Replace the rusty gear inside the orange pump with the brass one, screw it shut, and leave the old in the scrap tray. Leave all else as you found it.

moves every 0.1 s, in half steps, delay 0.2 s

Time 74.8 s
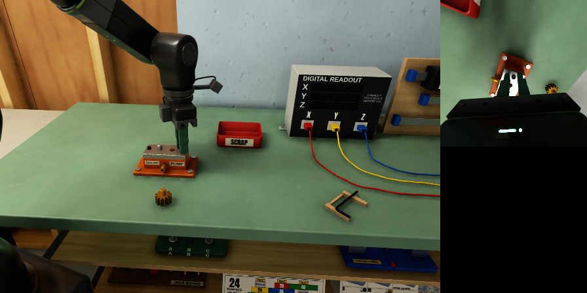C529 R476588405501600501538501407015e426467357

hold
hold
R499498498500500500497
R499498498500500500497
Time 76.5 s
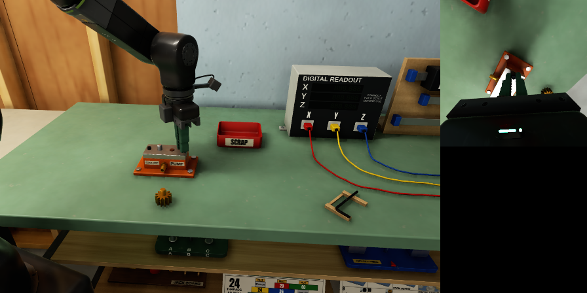C529 R476588405500600501558501419008e426467357

R499498498500386497500
R499498498502386499500
R499498498500384500500
R499498498499384498500
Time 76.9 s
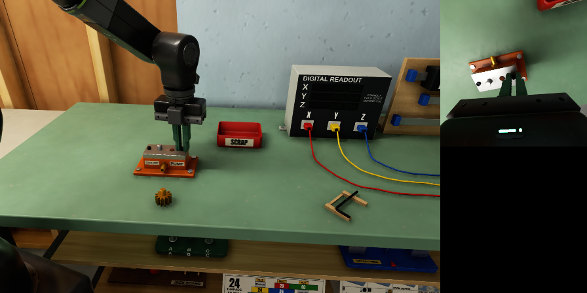C529 R476588405500600501600500491008e426467357

R499498498500408497500
R499498498502454499500
R499500498500488500500
hold
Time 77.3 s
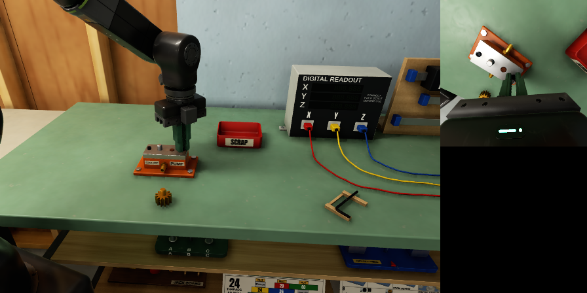C529 R477588405499600501575500566008e426467357

hold
R499496498500500500500
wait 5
R499496498500500500507
hold
hold
hold
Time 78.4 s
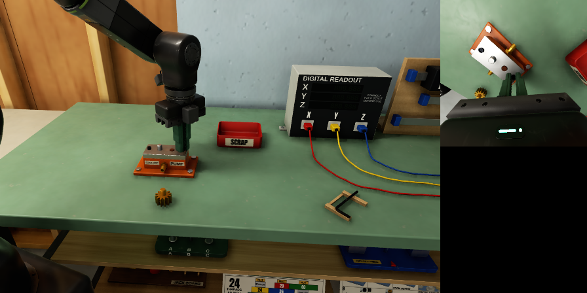C529 R477588405499600501572500570008e426467357

hold
hold
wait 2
R499502498499500498500
R499502498498500497500
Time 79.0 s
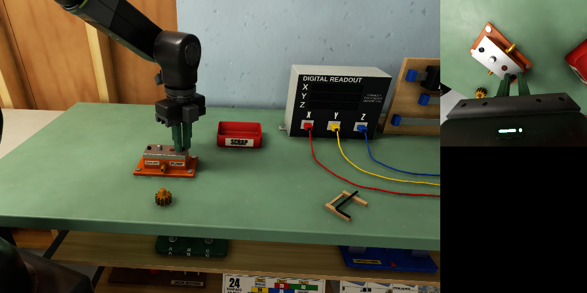C529 R477588405499600501572500570015e426467357

R499502498
hold
hold
hold
